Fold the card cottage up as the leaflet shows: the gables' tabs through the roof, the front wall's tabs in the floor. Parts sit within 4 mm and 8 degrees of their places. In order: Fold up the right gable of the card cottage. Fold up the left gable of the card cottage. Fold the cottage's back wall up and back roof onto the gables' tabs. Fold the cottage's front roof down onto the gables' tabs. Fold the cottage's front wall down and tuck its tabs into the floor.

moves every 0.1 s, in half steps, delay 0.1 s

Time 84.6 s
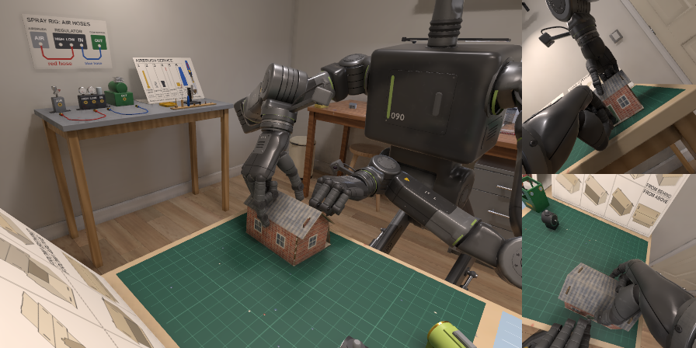C522 R510564376537593498428527436050t515503624i515592625m506544575r490540566l479539560e494539467 L524576386442568455553573543000t521456580i518455623m506456574r490459566l477461559e621583365

hold
L496500495i498487503
Ri500489500
Li498486503
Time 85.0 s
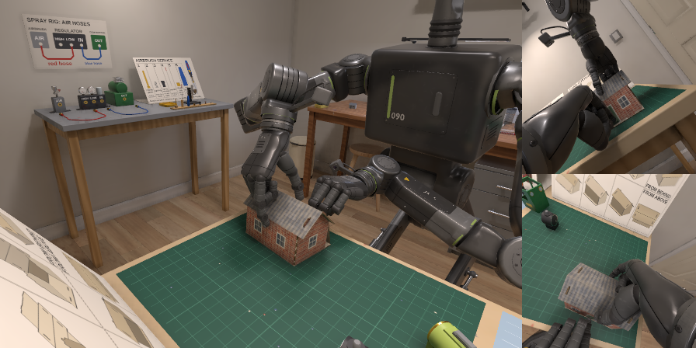C522 R510564376537593498428527436050t515503624i515592625m506544575r490540566l479539560e494539467 L524576386442568455553573543000t521456580i518455624m506456574r490459566l477461559e621583365

hold
Ri500490501 Li498487503
Ri500490501
L498498496
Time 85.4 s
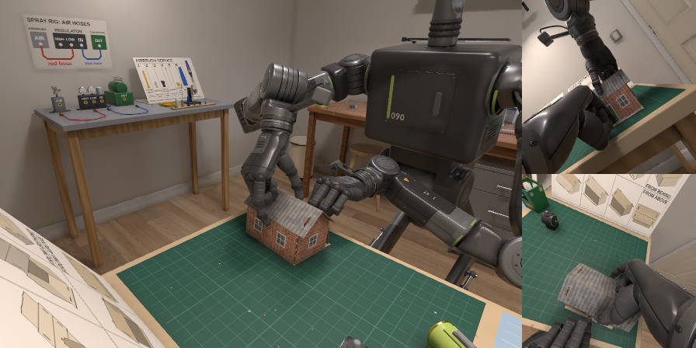C522 R509564376537593498428527436049t515503624i515591625m506544575r490540566l479539560e494539467 L524577386442568455553573543000t521456580i517453624m506456574r490459566l477461559e621583365

L496496495i498487503
Li498486503
hold
L499496497
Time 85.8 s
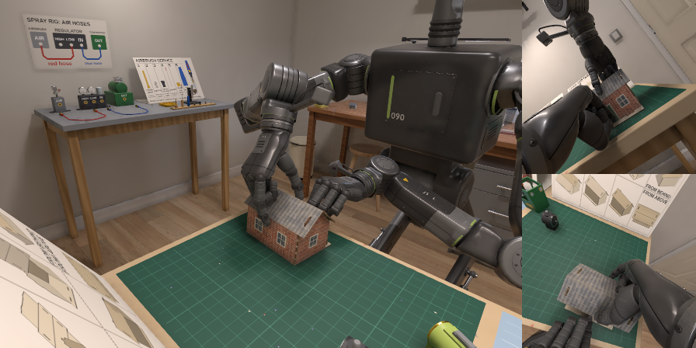C522 R510564376537593498428527436048t515503624i515588626m506544575r490540566l479539560e494539467 L523577385443568455553573543000t521456580i517451625m506456574r490459566l477461559e620583365

Li498491502
Rt500501500i501495500 Li498493501
hold
Rt500502500i501496500 Li499494501
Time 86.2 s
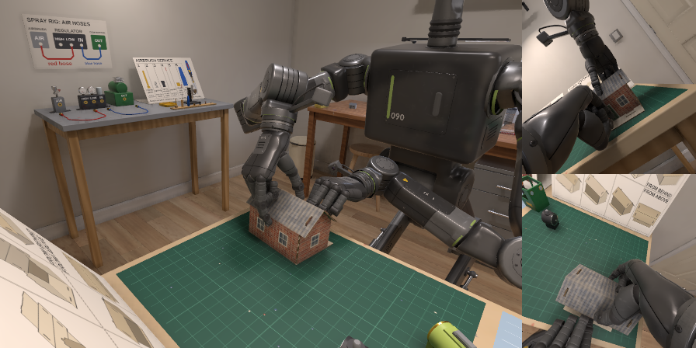C522 R510564376537593498428527436048t515502624i515587626m506544575r490540566l479539560e494539467 L523577385442568455553573542000t521456580i516445627m506457574r490459566l477461559e620583365

Li499497501
Ri500497500 L505496503i499498501
Rt499502500 L513496510i499500500
Ri500498500 L513498510e501500498
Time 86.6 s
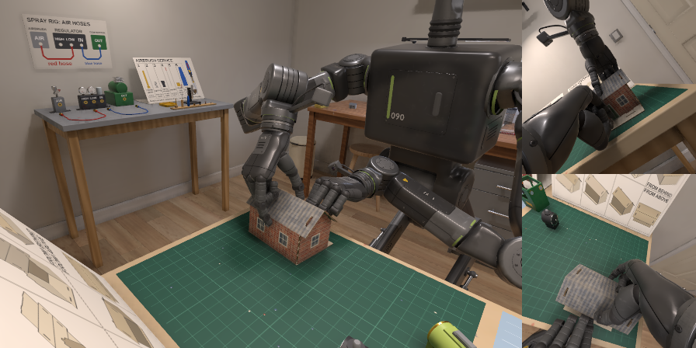C522 R510564376537593498428527436048t516503624i516587626m506544575r490540566l479539560e494539467 L523577385442568455553573543000t521456580i516444627m506457574r490459566l477461559e620583365

L508498507i500499500
Rt499502501i500499501 Li500501500
Li500502499
Ri500499500 Li500503499
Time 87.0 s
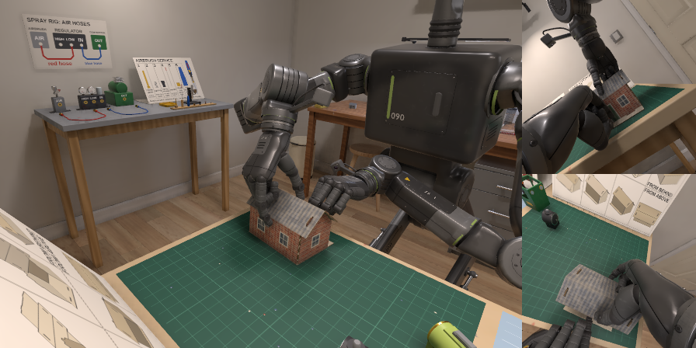C522 R510565376537593498428528436048t515503624i515588626m506544575r490540566l479539560e494539467 L525576386442568455553573542000t521456580i516445626m506456574r490459566l477461559e621583365

Rt499500500i499501500
Rt500507500i500494500m500500499r500500499l500500499 Li500503499
Rt501516500i501485500m500500497r500500497l501500497 Li500504499
Rt502523499i502477499 Li501505499
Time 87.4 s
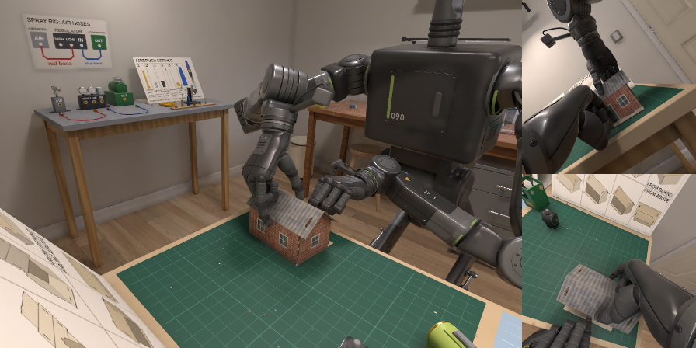C522 R510564377537593498428528436047t515504625i515589626m506544574r490540566l479539560e494539467 L525576386442568455553573542000t521456580i517449625m506456574r490459566l477461559e621583365

Rt501520499i501480499m500500497r500500497 Li501505498
Rt501516499i501485499m500500497r500500497l501500497 Li501506498
Rt500510500i500490500m500500497 L500498500i500499500
Rt500508500i500493500m500500497r500500497 L498498499i500498501
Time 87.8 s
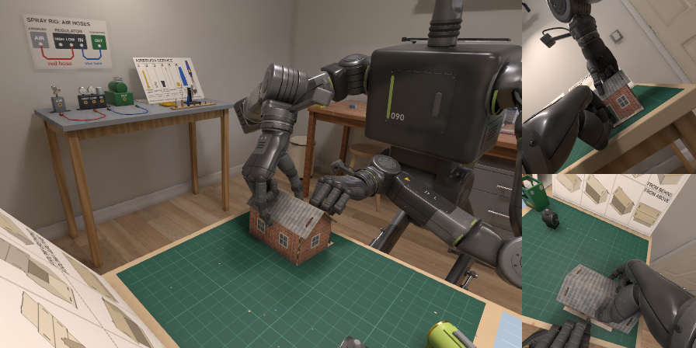C522 R510564376537593498428528436044t515506625i515587626m506544571r490540562l479539557e494539467 L525576386442568455553573543000t521456580i518456623m506456574r490459566l477461559e621583365

Rt500505500i500495500m500500497r500500497l500500498 Li500497501
Rt500503500i501497500m500500497 L499498497i500498501
Rt500502500i501498500r500501499l500501499 Li499498501
Rt500501500i500499500m500500501l500501500 Li499497501
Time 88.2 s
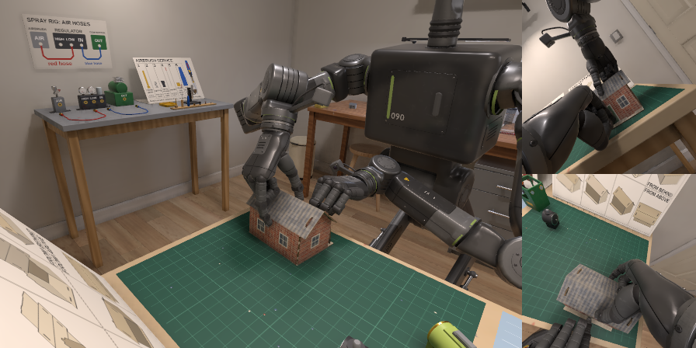C522 R510564377537593498428528436046t515506625i515588626m506544567r490540559l479539554e494539467 L525576386442568455553573542000t521456580i518455624m506456574r490459566l477461559e620583365

Rt499500500i500499500m500500502r500501502l500501502 Li499496501
Rt499499500m500500503r499500503 L500498500
Ri500499500m500500503l500500503 Li499496501
Rm500500503r500500503
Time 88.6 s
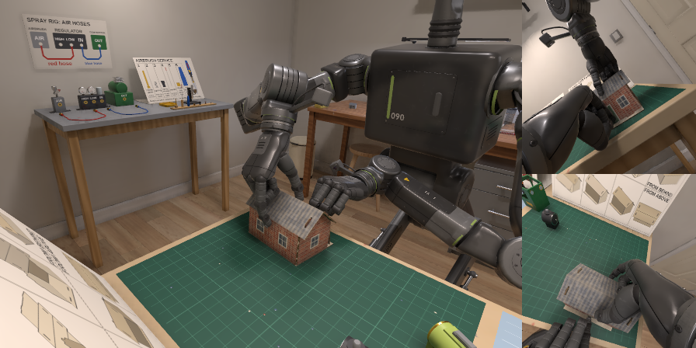C522 R510564376537593498428528436047t515505625i515590625m506544568r490541561l479540555e494539467 L524577386442568455553573542000t521456580i518454624m506456574r490459566l477461559e620583365

Ri500498501r500500502l500499502
Rt500503500i500496501r500500501l501500500
Rt500504500i500495500m500500499r500500499 L500496500i499495502
Rt500509500i500491500m500500497r500500497l500501498 L500494500
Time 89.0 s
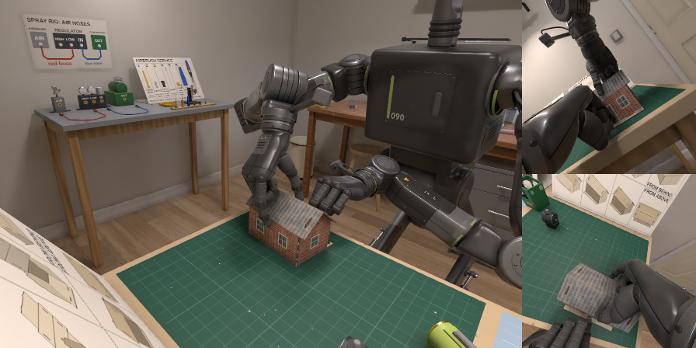C522 R510564376537593498428528436047t515505625i515590626m506544571r490541563l479540557e494539467 L524576386442568455553573542000t521456580i518454624m506456574r490459566l477461559e620583365

Rt501514500i501484500l500500498 Li499494502
Rt501511500i501487500m500500497r500500497l500500498
Rt500507500i500491500m500500497r500501497l500501498 L501496498
Rt500503500i500494500m500500497l500501498
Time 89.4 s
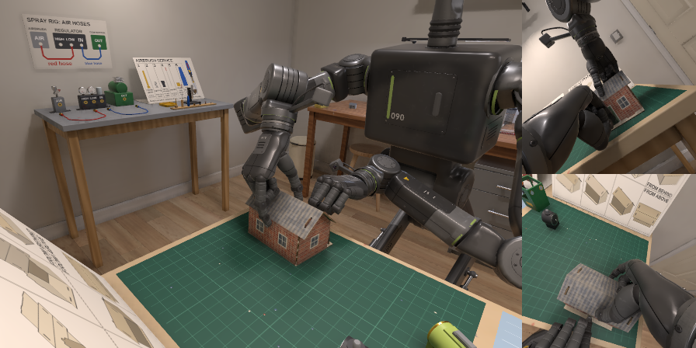C522 R510564376537593498428527436044t515507625i515589626m506544568r490541560l479540555e494539467 L524576386442568455553573543000t521456580i517453624m506456574r490459566l477461559e620582365

Rt500501500i500496500m500501498l500501498 Li499495502
Rt499500500i500496501m500501500l501500500
Rt500499500i500498501m500500502r500500502l501499501
R501498498505500496500t500499500m500499504r500499503l501499503 L502502501
R499496497508500491500t500500499i500495500m500499504r500499503 L503506502
